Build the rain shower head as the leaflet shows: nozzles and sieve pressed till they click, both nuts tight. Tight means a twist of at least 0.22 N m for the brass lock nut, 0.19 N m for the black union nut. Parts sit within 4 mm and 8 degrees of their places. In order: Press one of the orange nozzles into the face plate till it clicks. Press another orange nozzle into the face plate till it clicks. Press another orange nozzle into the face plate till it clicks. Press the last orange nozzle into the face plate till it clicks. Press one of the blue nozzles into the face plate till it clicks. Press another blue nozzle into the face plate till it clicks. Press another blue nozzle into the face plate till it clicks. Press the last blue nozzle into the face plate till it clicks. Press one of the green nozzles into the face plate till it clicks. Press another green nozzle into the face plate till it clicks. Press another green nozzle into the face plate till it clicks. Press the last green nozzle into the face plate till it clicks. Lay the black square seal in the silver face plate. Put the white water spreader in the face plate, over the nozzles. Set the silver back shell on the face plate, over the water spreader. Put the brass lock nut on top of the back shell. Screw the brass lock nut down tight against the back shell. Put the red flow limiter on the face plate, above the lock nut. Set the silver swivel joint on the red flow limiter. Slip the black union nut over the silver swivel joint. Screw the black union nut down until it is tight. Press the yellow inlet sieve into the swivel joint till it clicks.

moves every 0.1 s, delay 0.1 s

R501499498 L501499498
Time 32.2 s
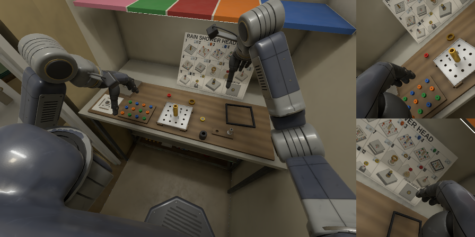C553 R547580363500600500538500592096t515488623i521606624m504606625r487607622l472604602e572581292 L451587337500600500461500408096t515512623i521394624m504394625r487393622l472396602e392593292

Lm500502500
Li498500500m500519499r500511501l500502501
L500499499i496500500m500544485r500542494l502524507
Li495500500m501555462r502563467l506554496
Lm502541456r503551448l507561468
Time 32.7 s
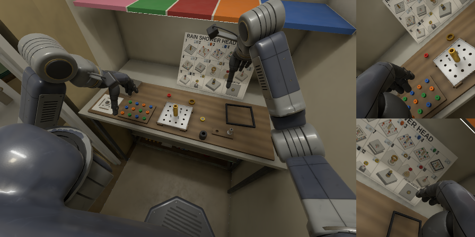C553 R547580363500600500538500592096t515488623i521606624m504606625r487607622l472604602e572581292 L451587337500600500461500408086t515512623i518395624m504428617r487423620l473411608e392593292

Li498500500m502518469l505539455
Lm501504487l501511465
R500500499 Lm500501494l500499484
Lm500500496r500499495l500499494
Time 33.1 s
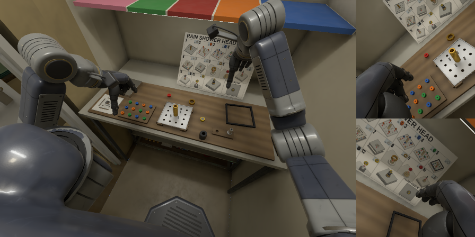C553 R547580363500600500538500592096t515488623i521606624m504606625r487607622l472604602e572581292 L451587337500600500461500408071t515512623i516395624m506456578r490461571l478462564e392593292

R500497499 L501497499m500500497
R501491498e500492500 L501491499e501492501
R501483498e500484500 L501484498e501485499
R501477498e500478500 L500477498e500478500
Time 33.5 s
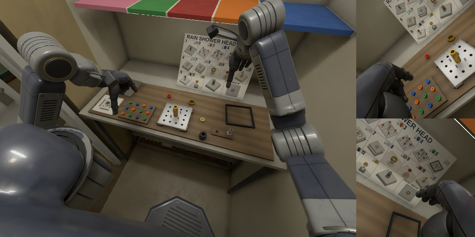C553 R547579363500600500538500592096t515488623i521606624m504606625r487607622l472604602e572580292 L451586337500600500461500408072t515512623i515394624m506456575r490460566l478461560e392592292

R500473498e499475501 L500472498e500475504
R500474498e499475501 L501474498e500476504
R501477499e500478501 L501478499e501479502
R501479499e500480500 L500479499e501480501
